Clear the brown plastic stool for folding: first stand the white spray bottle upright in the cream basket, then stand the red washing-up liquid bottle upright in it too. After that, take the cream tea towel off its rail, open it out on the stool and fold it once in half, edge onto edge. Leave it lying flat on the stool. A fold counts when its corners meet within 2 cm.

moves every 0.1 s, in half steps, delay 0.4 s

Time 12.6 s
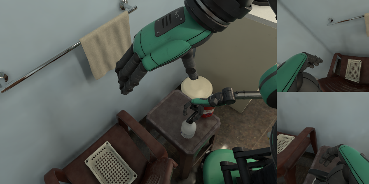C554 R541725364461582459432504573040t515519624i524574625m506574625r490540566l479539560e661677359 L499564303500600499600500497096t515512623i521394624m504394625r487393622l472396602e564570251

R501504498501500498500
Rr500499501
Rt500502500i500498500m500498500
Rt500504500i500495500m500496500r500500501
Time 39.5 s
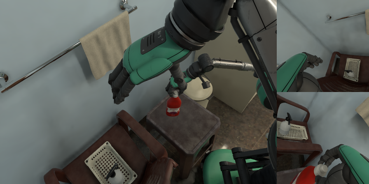C554 R519694382490600499401490495021t515529624i524566625m506564625r490543556l478542551e626677397 L495571303503600500600497497096t515512623i521394624m504394625r487393622l472396602e558577251

R405474455500508503500t504536483i497479492m500484493r499501500e388510470
R405478450498506503500
R406486445498504503500
R406490441500504503500
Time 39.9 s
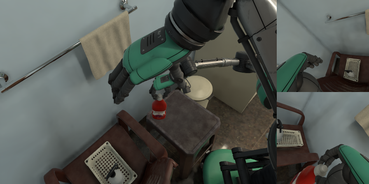C554 R497687374491600500400491502021t515529624i524566625m506564625r490543556l478542551e596670404 L495571303503600500600497497096t515512623i521394624m504394625r487393622l472396602e558577251

R409492438500504503500
R410494436500504503500
R412496437500504503500
R413498439
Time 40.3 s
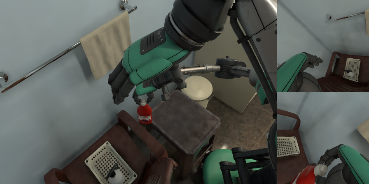C554 R477684365490600500401490507021t515529624i524566625m506565625r490543556l478542551e574673394 L495571303503600500600497497096t515512623i521394624m504394625r487393622l472396602e558577251

R416502438499502502500
R419506441
R424510442499502504500
R430512444
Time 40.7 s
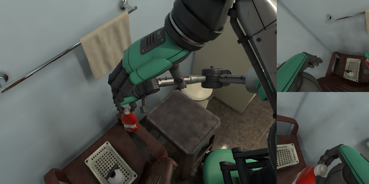C554 R458684354490600501401490511021t515529624i524566625m506565625r490543556l478542551e557671380 L495571303503600500600497497096t515512623i521394624m504394625r487393622l472396602e558577251

R436514446500500503500
R443512452
R456510459
R471504469
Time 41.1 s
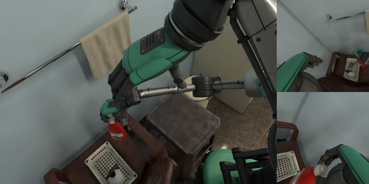C554 R441687344490600501401490513021t515529624i524566625m506565625r490543556l478542551e546665366 L495571303503600500600497497096t515512623i521394624m504394625r487393622l472396602e558577251

R483500476499500502500
R492498484
hold
hold
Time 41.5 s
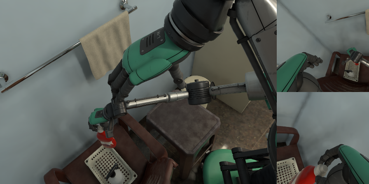C554 R430690336490600502401490513021t515529624i524566625m506565625r490543556l478542551e539657354 L495571303503600500600497497096t515512623i521394624m504394625r487393622l472396602e558577251

hold
hold
hold
R501494498
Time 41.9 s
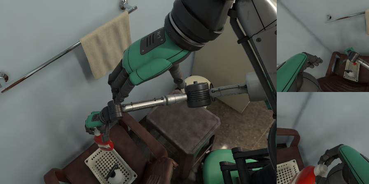C554 R428691334490600501401490513021t515529624i524566625m506565625r490543556l478542551e539656352 L495571303503600500600497497096t515512623i521394624m504394625r487393622l472396602e558577251

R501492498
hold
hold
hold
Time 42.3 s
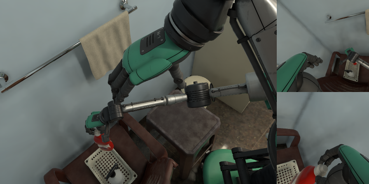C554 R428691334490599501401490513021t515529624i524566625m506565625r490543556l478542551e539656352 L495571303503600500600497497096t515512623i521394624m504394625r487393622l472396602e558577251

R501496498 L503500500
R501506498e499512502 L500508500e497508500
R501522498e497536500 L498522499e493522499
R502540501e493562502 L496538499498500499500e487538497
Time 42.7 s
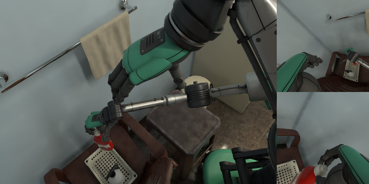C554 R428690334490599501401490513021t515529624i524566625m506565625r490543556l478542551e539656352 L495571303503600500600497497096t515512623i521394624m504394625r487393622l472396602e558577251

R500550500e493574502 L494550498500500497500e480546487
R499554502501500498500e493574502 L496556499e476548478
R500550500e490574503 L500552500e478550480
R501542498e489574504 L503546500e482548491
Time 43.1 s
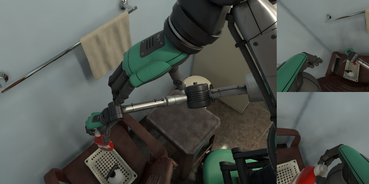C554 R428694334490599501401490513021t515529624i524566625m506565625r490543556l478542551e538663352 L494574303503600500600497497096t515512623i521394624m504394625r487393622l472396602e556581250

R503536500e491574505 L503540500e485548496
R503536500e491572505 L503540500e485548496
R502536501e489570504 L503540500e487548497
R500536500e488570503 L503540500e486548499
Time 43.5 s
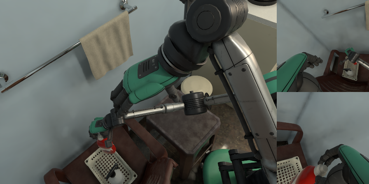C554 R428707334491600501401491513021t515529624i524566625m506565625r490543556l478542551e537679353 L493586303505600500600495497096t515512623i521394624m504394625r487393622l472396602e551591247

R501534498e488568503 L504538498e489548501
R501534498e488570503 L506538499e489548501
R502532501e487570500 L506540499e487548500
R503530500t506535484i496478492m499484493e486570499 L507538501e490548503
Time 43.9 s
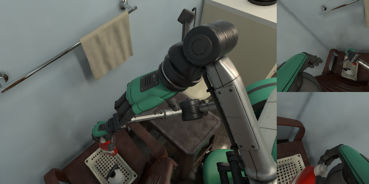C554 R428715334491600501401491513021t515529624i524566625m506565625r490543556l478542551e535690354 L493594303505600499600495497096t515512623i521394624m504394625r487393622l472396602e549599246

R501524498499500502500e484568498 L508532499e490550510
R503514500e483564496 L511524499e489552520
R503498500e485544493 L506516499e493538518
R503486500500500503500e492518494 L503504500e498516509
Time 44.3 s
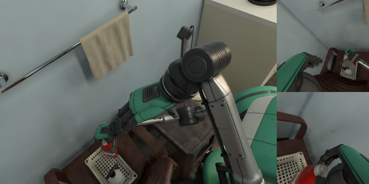C554 R428723334491600501401491513021t515530624i524566625m506565625r490543556l478542551e533705354 L493603303505600500600495497096t515512623i521394624m504394625r487393622l472396602e546609246

Rt503536483e500500497 L504496498499500502500
L506498499
hold
hold
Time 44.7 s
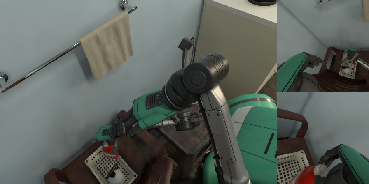C554 R428727334490600501401490513021t517529624i523567625m506564625r490543556l478542551e530719353 L493609303505600500600495497096t515512623i521394624m504394625r487393622l472396602e544619249

R492500494t502535484
R487500487e489484501
R475502477e482472501
R464506469e477462494
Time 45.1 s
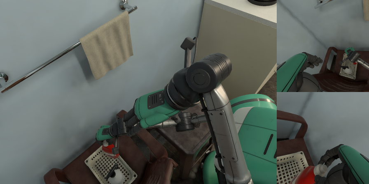C554 R428726334489599501401489513021t517529624i523567625m506564625r490543556l478542551e530719353 L494608303504600499600496497096t515512623i521394624m504394625r487393622l472396602e544619249

R459510465e476460486
R462516467e479464478
R472526475t501535484m500485494
R481534482
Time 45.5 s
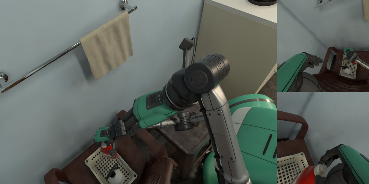C554 R424727331490599501401490513021t517529624i523567625m506564625r490543556l478542551e527713353 L494608303504600499600496497096t515512623i521394624m504394625r487393622l472396602e544619249

R489542488
R492540494
R498530496
R500516497
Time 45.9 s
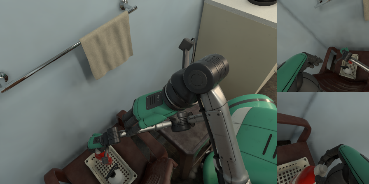C554 R416733325490599501401490513021t516529624i523567625m506565625r490543556l478542551e524708348 L494608303504600499600496497096t515512623i521394624m504394625r487393622l472396602e544619249

R501506498
hold
hold
hold
